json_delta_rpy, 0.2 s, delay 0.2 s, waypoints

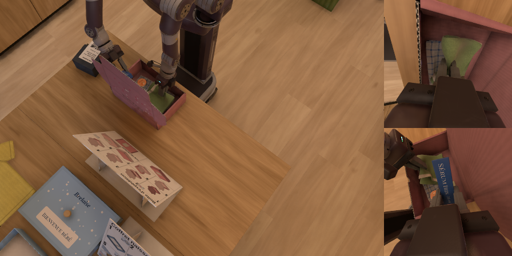R 462 27 148, 12 68 -72, 99 -17 0, 29. L 386 194 59, 32 1 -95, 95 0 32, 11. Base. Camera 864 704 1355, -31 -20 -93, -63 78 4

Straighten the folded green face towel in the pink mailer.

{"right": {"position": {"x": 0.1, "y": 0.0, "z": 0.0}, "rotation": {"roll": -0.8, "pitch": -0.2, "yaw": -0.1}, "grip": 0.25}, "left": {"position": {"x": -7.4, "y": 1.3, "z": -21.3}, "rotation": {"roll": -0.2, "pitch": 3.6, "yaw": -0.1}, "grip": 0.07}, "base": {"forward": -0.4, "left": 0.3, "turn_left": -0.1}}
